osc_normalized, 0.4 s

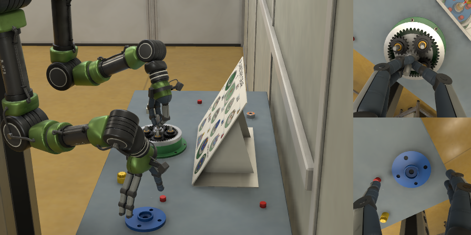R 437 -307 69, 0 0 -100, -43 -90 0, 126, tips 0 -74 145, 12 73 146, -12 73 147. L 393 130 92, -11 12 -99, 64 -75 -16, 0, tips 0 7 144, 12 -4 145, -12 -9 146. Base. Camera 748 -1570 852, -16 91 -39, 99 16 -2

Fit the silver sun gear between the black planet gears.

[0.000, 0.000, 0.000, 0.000, 0.000, 0.000, -1.00, 0.000, 0.000, 0.000, 0.000, 0.000, 0.000, 0.000, 0.000, 0.000, -0.003, 0.001, -0.001, 0.000, 0.000, 0.000, 0.51, 0.000, 0.104, 0.012, 0.000, -0.117, 0.010, 0.000, -0.105, 0.005, 0.000, 0.000, 0.000]
